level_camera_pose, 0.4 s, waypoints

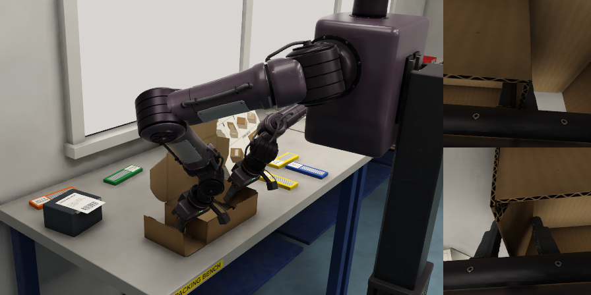R 63 699 1410, -39 87 30, -61 0 -79, 40. L -86 718 1235, -40 86 31, -62 0 -78, 2. Base. Camera 737, 2 36 93, 100 -4 0
R516675603461587530439500421040 L479680559460586531438500422002 B500500500

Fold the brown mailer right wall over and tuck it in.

R516675603458585533439500421040 L479682558460586532437500422000
